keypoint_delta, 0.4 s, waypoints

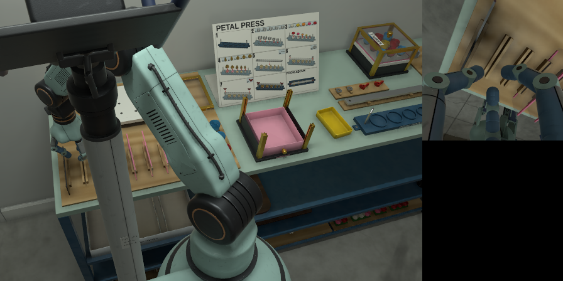R -334 929 736, 1 100 0, 95 -1 30, 26, tips 0 -21 146, 18 10 147, -19 11 147. Base. Camera 1030, 5 75 66, 100 -7 0

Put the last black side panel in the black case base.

R467526490493499498502500501t500500501i500500500m500500500 B500500500
